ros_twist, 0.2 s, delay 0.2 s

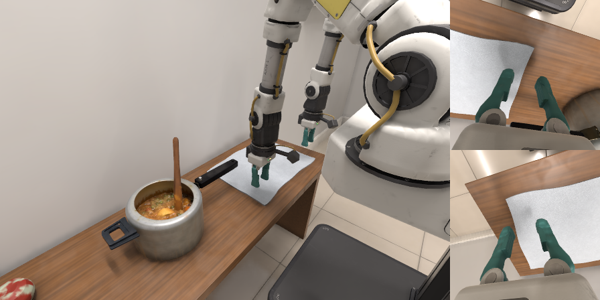R 347 -253 87, 0 0 -100, 0 100 0, 32. L 346 64 85, -1 1 -100, 0 100 1, 32. Camera 54 533 488, 59 -64 -49, -74 -67 -1

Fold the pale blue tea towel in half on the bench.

right_twist: {linear: {x: -0.010, y: 0.003, z: -0.022}, angular: {x: -0.03, y: 0.02, z: 0.00}}
right_gripper: {position: 0.029}
left_twist: {linear: {x: -0.009, y: -0.015, z: -0.017}, angular: {x: 0.02, y: -0.02, z: 0.00}}
left_gripper: {position: 0.029}
